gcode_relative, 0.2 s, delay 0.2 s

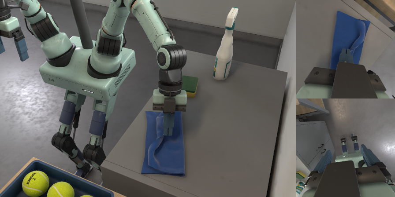R 296 23 1095, 0 0 -100, 0 -100 0, 94. L 279 579 955, 29 11 -95, 37 -93 0, 2. Camera 872 791 1581, -71 -33 -63, -43 91 0

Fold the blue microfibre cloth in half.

T2 G91 G1 X0.0 Y0.0 Z0.0 A0.0 B0.0 C0.0 S0.0
